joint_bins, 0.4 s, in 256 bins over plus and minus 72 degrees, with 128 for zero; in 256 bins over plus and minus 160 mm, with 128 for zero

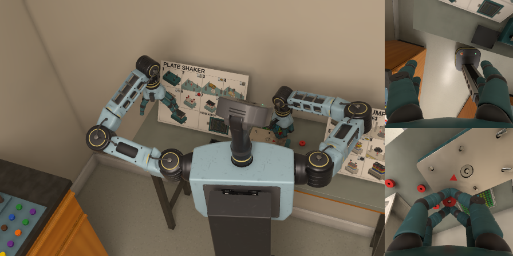R joints 89 39 -100 102 -93 79 -164, 464 -131 105, 0 0 -100, 67 74 0, 0, tips 19 -2 129, 19 6 132, -19 5 131, -19 -2 128. L joints 110 78 -80 113 -73 115 -50, 379 346 345, 0 0 -100, 0 -100 0, 112, tips 19 66 131, 19 -66 131, -19 -66 131, -19 66 131. Torso joints 782. Base. Camera -830 -96 1638, 64 17 -75, 12 -99 -12

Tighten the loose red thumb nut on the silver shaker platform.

128 128 128 128 128 128 141 1 128 131 124 128 126 120 128 125 120 128 130 121 128 128 128 128 128 128 128 255 128 128 128 128 128 128 128 128 128 128 128 128 128 128 128 128
